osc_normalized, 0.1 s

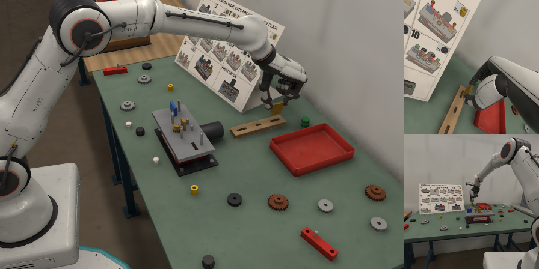R 796 219 86, 0 0 -100, 98 18 0, 19, tips 21 40 176, 21 96 178, 10 64 89, -15 61 79, -31 59 72. Base. Camera 358 -676 755, 17 75 -64, 98 -22 0

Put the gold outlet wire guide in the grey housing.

[-0.001, 0.000, 0.014, 0.000, 0.000, 0.000, 0.95, 0.000, 0.000, 0.000, 0.000, 0.000, 0.000, 0.000, 0.000, 0.000, 0.000, 0.000, 0.000, 0.000, 0.000, 0.000, 0.000, 0.000, 0.000]
